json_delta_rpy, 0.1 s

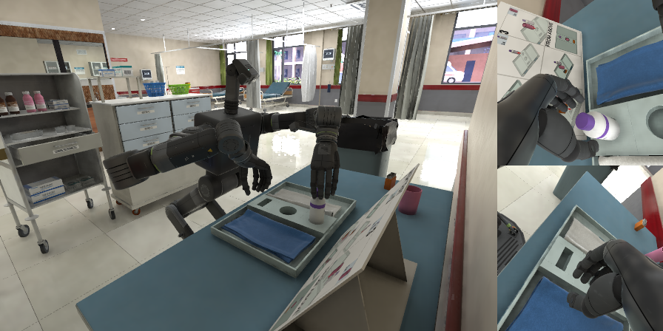R 374 -259 123, 0 0 -100, 1 100 0, 21, tips 15 28 125, 21 65 125, 4 65 125, -13 65 122, -27 67 109. L 559 -174 142, 3 2 -100, -34 94 1, 60, tips 15 -9 124, 21 -84 125, 3 -85 125, -13 -85 122, -28 -87 109. Base. Camera 834 -821 465, -60 72 -34, 77 63 -3

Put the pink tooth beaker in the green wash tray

{"left": {"position": {"x": -0.5, "y": -0.2, "z": 8.5}, "grip": 0.64}}
